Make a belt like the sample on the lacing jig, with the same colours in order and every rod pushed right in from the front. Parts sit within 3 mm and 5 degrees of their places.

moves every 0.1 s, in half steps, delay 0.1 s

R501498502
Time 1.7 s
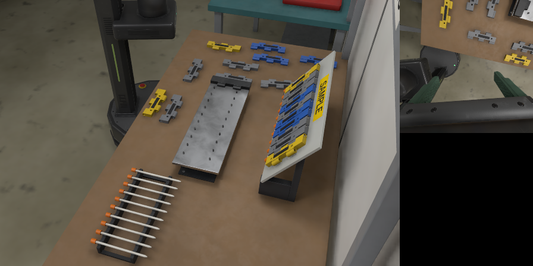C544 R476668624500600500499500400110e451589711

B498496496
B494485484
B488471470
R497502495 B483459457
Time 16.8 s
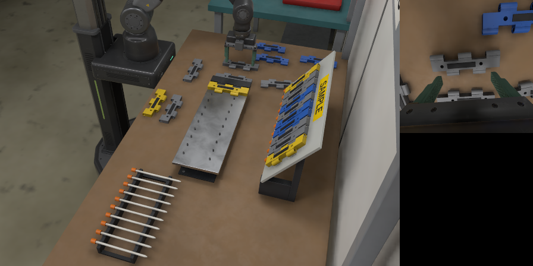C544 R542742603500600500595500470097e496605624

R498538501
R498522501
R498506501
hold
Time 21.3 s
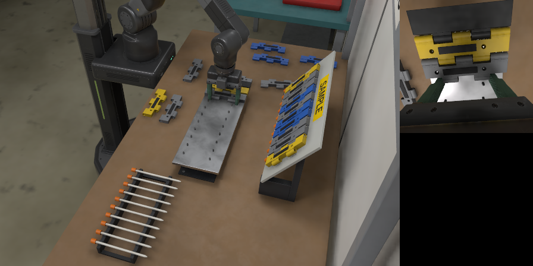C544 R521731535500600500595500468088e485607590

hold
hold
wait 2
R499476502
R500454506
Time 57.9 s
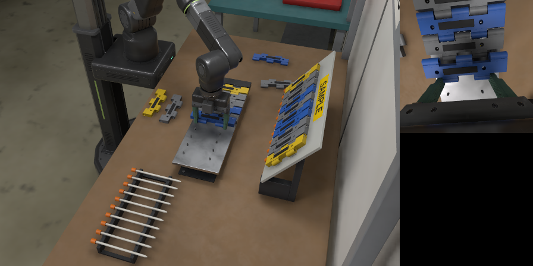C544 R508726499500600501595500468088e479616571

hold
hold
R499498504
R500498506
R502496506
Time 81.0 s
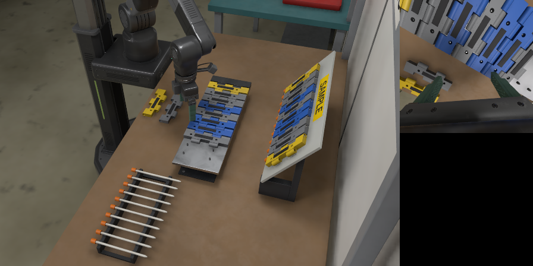C544 R487724520500600499515499401097e467602586

R462534597502576499500
R465542588502568499500
R478544564500542500500
R487540537500516500500
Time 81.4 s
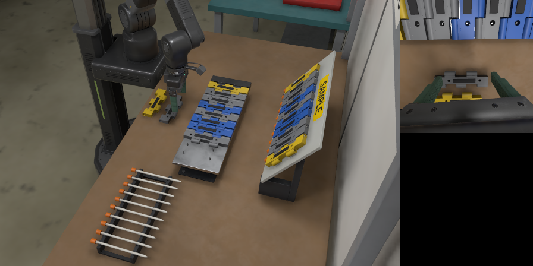C544 R480733538500600499469500405097e465599591

R494526516
hold
hold
hold
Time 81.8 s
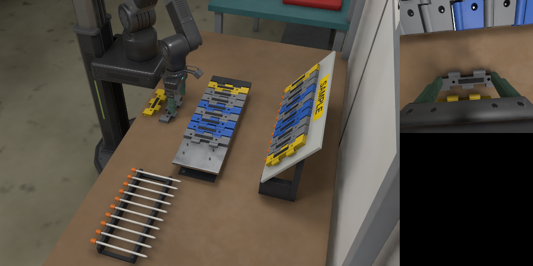C544 R480736540500600500468500405097e466600590

R501518502
R500538500501500502500
R500546500
R501538502
R499522502
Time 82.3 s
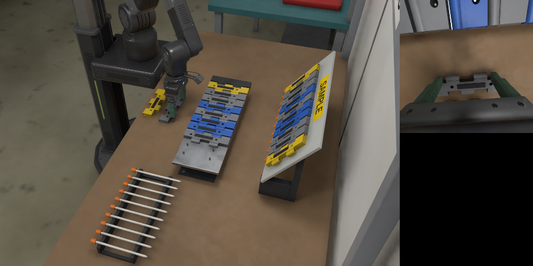C544 R480745540499600500468500405097e471605583

R499506502
hold
R499498502500500500479
hold
hold
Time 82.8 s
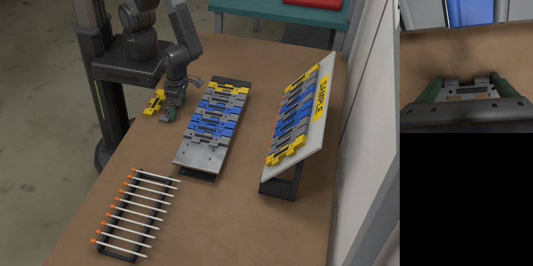C544 R480746540499600500468500405097e471605582

R501498502
hold
hold
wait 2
R500468500
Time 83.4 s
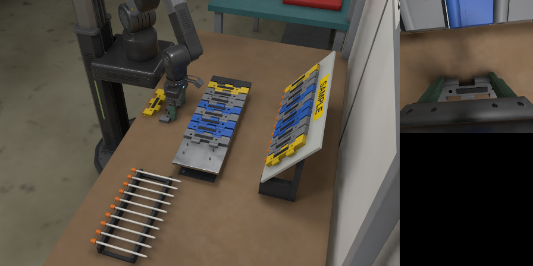C544 R480746540499600500468500405088e471605582

R502436493
R507412473500502500500
R513408449500508500500
R520424426500536500500
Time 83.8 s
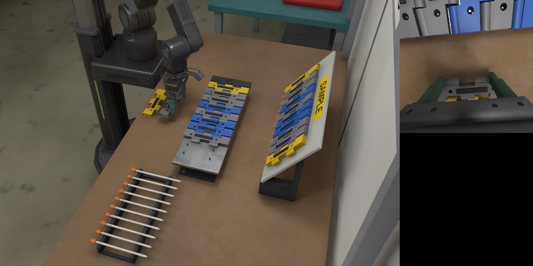C544 R481729534500600500466500406088e465600590

R526450412500564500500
R529476401500580500500
R530490397500586500500
R528496397498588501500
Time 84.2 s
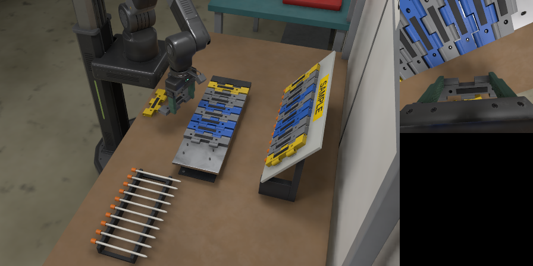C544 R487723516500600501427500431088e467605581

R528496397498586501500
R529496401500580500500
R529498401499574498500
R528500397498572499500
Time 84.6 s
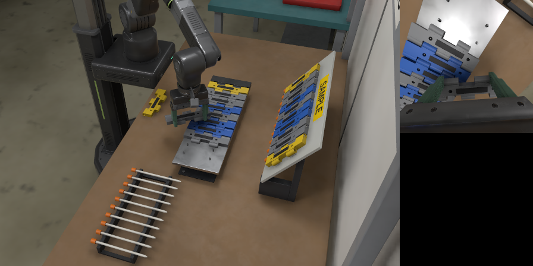C544 R493722494500600502401500486088e472616567

R528504397498568501500
R524512419500550500500
R515516446499530498500
R506510476498514499500
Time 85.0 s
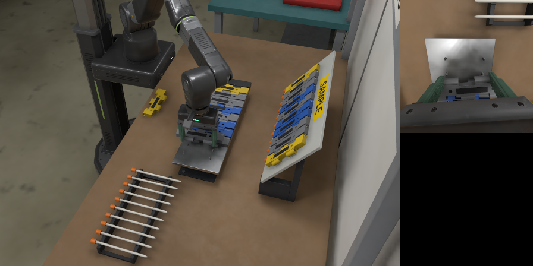C544 R499725474500600502404500529088e476629555

hold
hold
hold
R499504502
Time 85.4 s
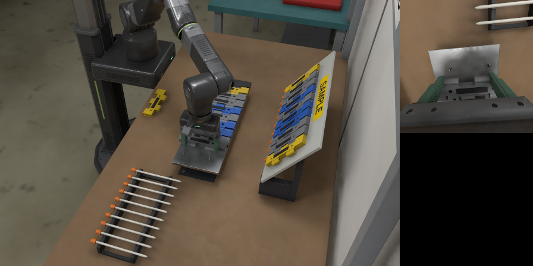C544 R499726472500600501405500532088e477630554

R501512502500498500500
R501516502
R499516502
R497514503
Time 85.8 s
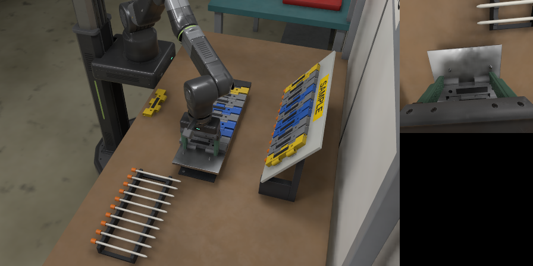C544 R500729472500600501405500531088e477631553

R499512502500500500514
R499506502500500500509
hold
R499498502
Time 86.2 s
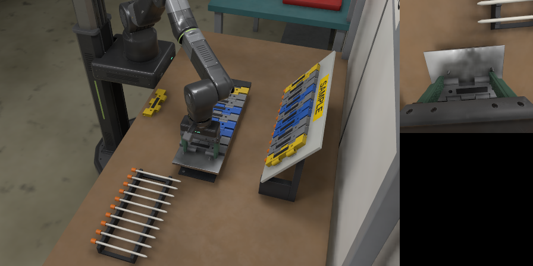C544 R500731472500600501405500532088e477632553

hold
hold
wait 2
R499476502
R497454505
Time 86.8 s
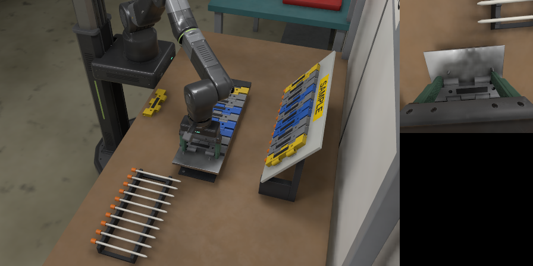C544 R500729472500600501405500531097e477632553

R489450522498496501500
R481462544500486500500
R468478575500468500500
R456492599500452500500
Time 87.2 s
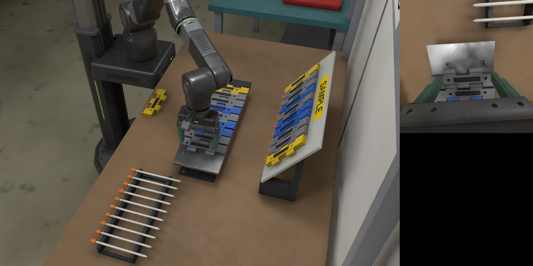C544 R496722481500600501402500520097e474622561

R449502611500440500500
R447508611500432500500
R447512611500424500500
R448512615500418500500
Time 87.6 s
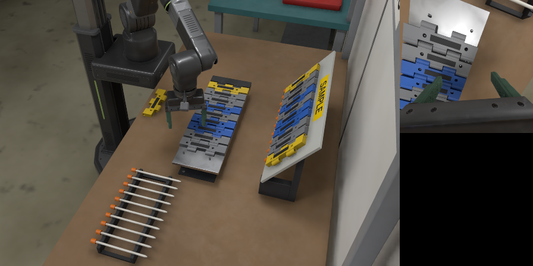C544 R486723501500600500402500478097e467608575

R448512615501416502500
R448512615501418502500
R450512615500424500500
R449516613500432500500
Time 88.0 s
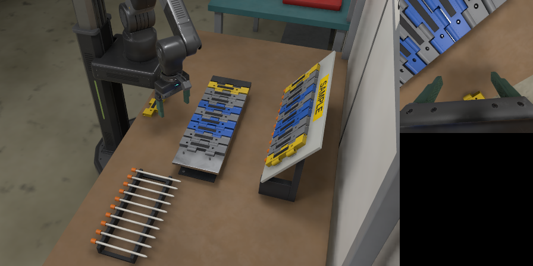C544 R475726525500600500432500426097e461599589

R451524604501442502500
R458532592502454501500
R472538565502472499500
R483538538
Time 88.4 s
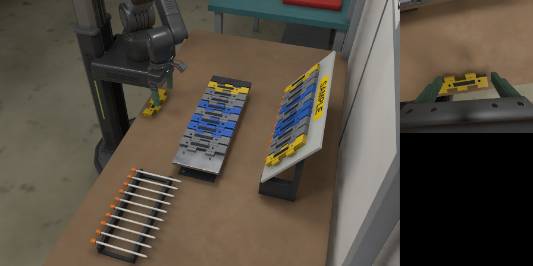C544 R465732546500600500466500406097e458596596

R492524517500498500500
hold
R501500502
hold
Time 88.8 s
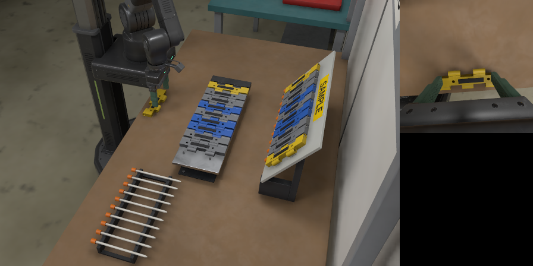C544 R464736549500600500468500405097e459597594

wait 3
R502500499
hold
R501500502
hold
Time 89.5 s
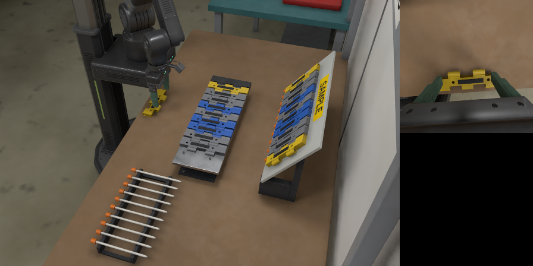C544 R464736549500600500468500405097e459597594

hold
R501518502
R501538502
R501546502
R499538502
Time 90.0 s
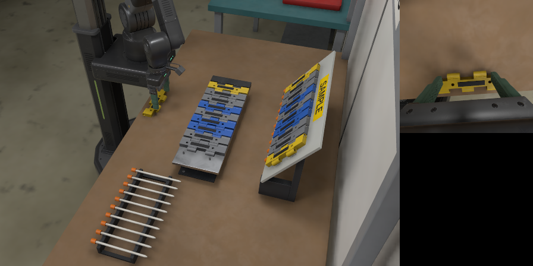C544 R464742549500600500468500405097e462600587

R499522502
hold
hold
R501498502500500500479
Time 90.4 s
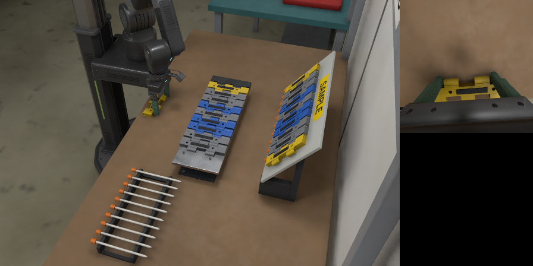C544 R464746549500600500468500405097e464602585

hold
hold
hold
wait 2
R501470496
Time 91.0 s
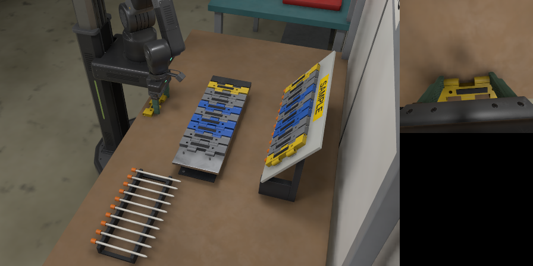C544 R464746549500600500468500405088e464602585

R505440486
R514422461498508501500
R527424431501518502500
R535442406501538502500
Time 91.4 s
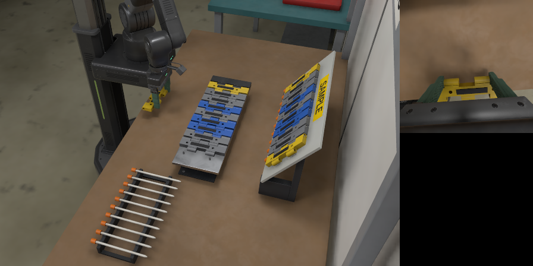C544 R468730538500600500459500409088e459597593

R540462392500556500500
R542476387500568500500
R544482387500574500500
R544484387498576499500
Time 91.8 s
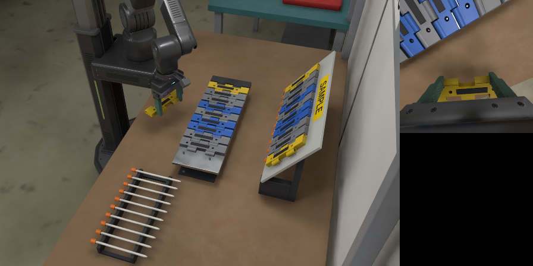C544 R476725516499600501424500435088e463603582

R542484385498576499500
R542484385498576499500
R542484387500576500500
R542484387500572500500
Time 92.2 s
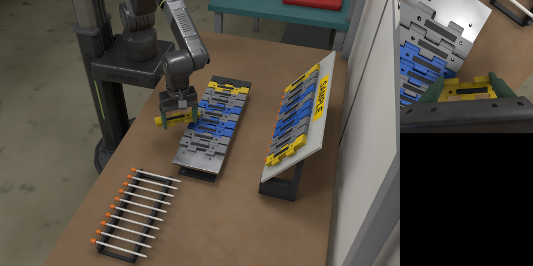C544 R487722489500600501400500493088e468614568

R542488387498564499500
R540496392498554499500
R534504404498544499500
R525518431498526501500
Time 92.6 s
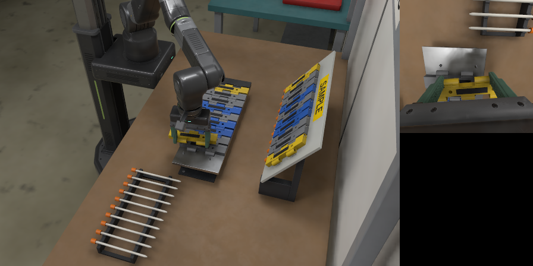C544 R494722468500600501404500527088e474630553

R514526461498510501500
R506518484
hold
R499498502499500498500
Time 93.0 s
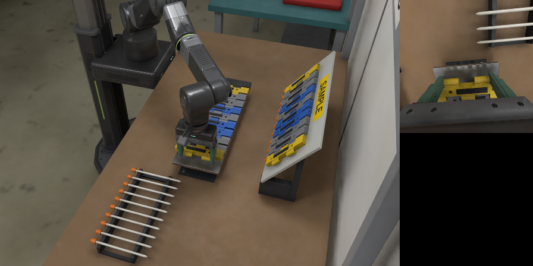C544 R496726463500600500405500532088e476637549

hold
R499498502
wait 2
R499496502
R497494505
hold
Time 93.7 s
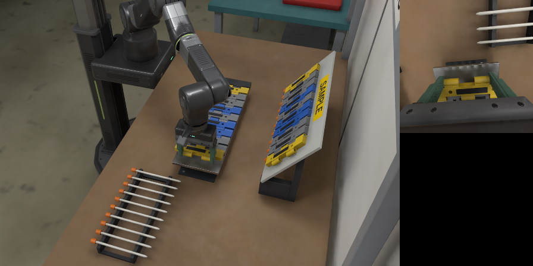C544 R496726463500600500405500532088e476637549

hold
hold
R501504502
R501510502
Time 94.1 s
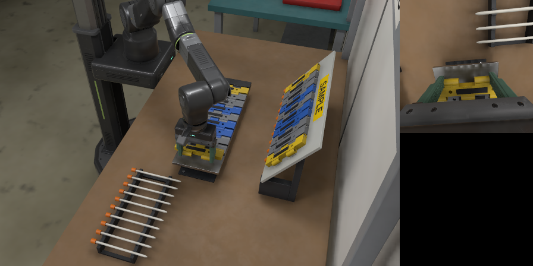C544 R496726463500600500405500532088e476637549

R501516502
R499518502
R499516502
R499510502498500501514
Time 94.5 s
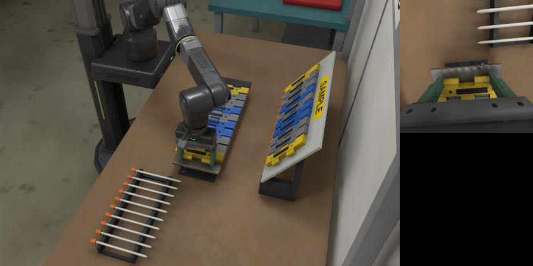C544 R496730463500600500405500532088e476638548

R499504502498500501509
hold
R499498502
hold
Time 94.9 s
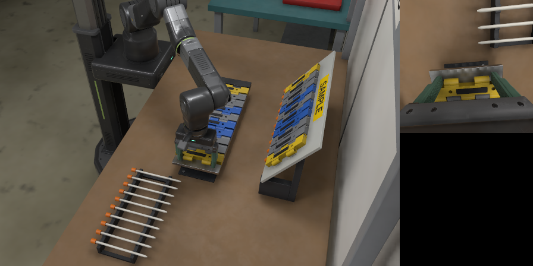C544 R496731463500600499405500532097e476638548

hold
R499476502
R496456501500496500460
R478462495500474500460
R460484490500448500460
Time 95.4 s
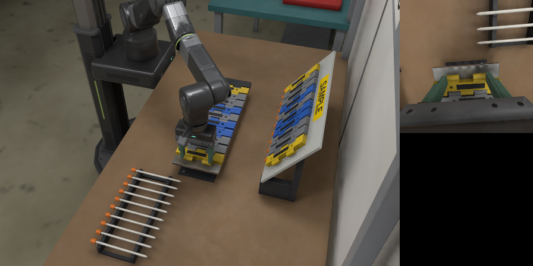C544 R494725462500600499402500519057e475636549

R456496489500430500462
R462496489500422500500
R466494490500420500500
R466496490501420502500
